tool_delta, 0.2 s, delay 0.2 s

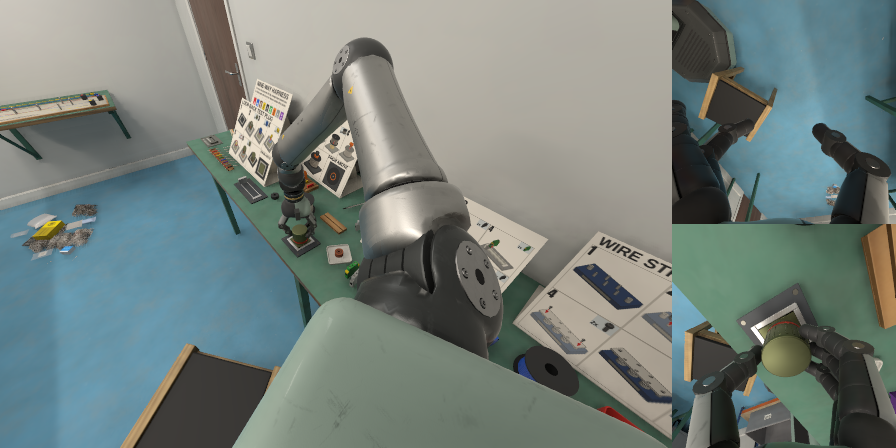R -127 603 601, 0 100 0, 97 0 24, 48, tips 0 -31 144, 23 26 146, 0 34 147, -23 27 145. L -668 426 -235, 2 100 3, -96 3 -27, 66, tips 0 42 141, 23 -102 129, 0 -42 143, -23 -102 129. Base. Head -63 43. Camera 659, 0 69 73, 100 0 0

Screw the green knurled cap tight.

R501500501500500598485t500514497i500495499m500485497r500495500 L500500500500500500499t500500500i500501501m500500500r500500500
